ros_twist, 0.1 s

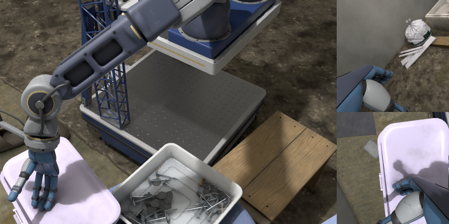R 234 -836 665, 28 -85 -44, -14 42 -90, 81, tips 13 -11 103, 18 88 105, 3 89 105, -10 90 102. L 656 249 794, 0 0 -100, -100 0 0, 81, tips 13 10 103, 18 -89 104, 3 -89 105, -11 -90 102. Camera 700 -986 1321, -42 56 -71, 80 60 0

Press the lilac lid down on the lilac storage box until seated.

right_twist: {linear: {x: 0.004, y: -0.022, z: 0.000}, angular: {x: 0.00, y: 0.00, z: 0.00}}
right_gripper: {position: 0.081}
right_thumb: {thumb_x: 0.000, thumb_y: 0.000, thumb_z: 0.000}
right_index: {index_x: 0.000, index_y: 0.000, index_z: 0.000}
right_middle: {middle_x: 0.011, middle_y: -0.002, middle_z: 0.004}
right_ring: {ring_x: 0.000, ring_y: 0.000, ring_z: 0.000}
left_twist: {linear: {x: 0.000, y: 0.000, z: 0.000}, angular: {x: 0.00, y: 0.00, z: 0.00}}
left_gripper: {position: 0.081}
left_thumb: {thumb_x: 0.000, thumb_y: 0.000, thumb_z: 0.000}
left_index: {index_x: 0.000, index_y: 0.000, index_z: 0.000}
left_middle: {middle_x: 0.000, middle_y: 0.000, middle_z: 0.000}
left_ring: {ring_x: 0.000, ring_y: 0.000, ring_z: 0.000}
